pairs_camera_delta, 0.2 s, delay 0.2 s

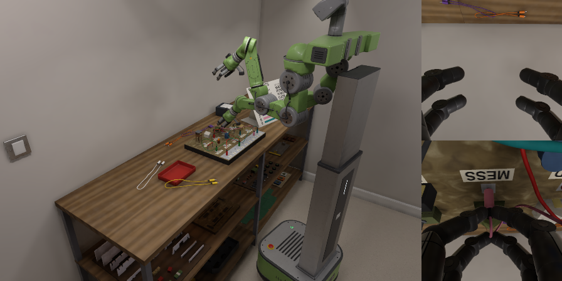R 70 -100 1991, -49 54 69, -60 36 -71, 1, tips 18 -11 146, 18 7 146, -18 4 147, -18 -7 147. L 51 -369 1661, -56 43 70, -59 38 -71, 59, tips 19 38 138, 18 -38 139, -18 -38 138, -18 37 138. Base. Camera 921, 0 -89 -47

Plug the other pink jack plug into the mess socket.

R: position x=+1 y=+10 z=+5 rotation rx=-0.2 ry=+0.2 rz=-0.4 grip=-1 thumb thumb_x=+0 thumb_y=+9 thumb_z=-4 index index_x=+0 index_y=-13 index_z=-6 middle middle_x=+0 middle_y=-16 middle_z=-8 ring ring_x=+0 ring_y=+16 ring_z=-8 | L: position x=-2 y=+0 z=+1 grip=+1 thumb thumb_x=+0 thumb_y=+0 thumb_z=+0 index index_x=+0 index_y=-1 index_z=+0 middle middle_x=+0 middle_y=+0 middle_z=+0 ring ring_x=+0 ring_y=+0 ring_z=+0 | base forward=+0 left=+0 turn_left=+0.0
